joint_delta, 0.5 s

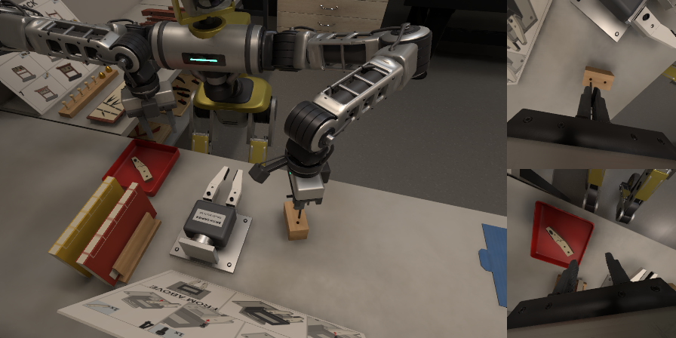R joints 123 32 -98 126 118 -83 62, 291 -78 151, 0 -1 -100, -46 89 0, 50. L joints 123 54 -116 98 109 -89 145, 447 284 138, 0 0 -100, -96 -27 0, 4. Torso joints 255. Base. Camera 774 269 638, -62 -14 -77, -18 98 -4

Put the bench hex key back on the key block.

R500500500500500500500499 L476504494510482525505496
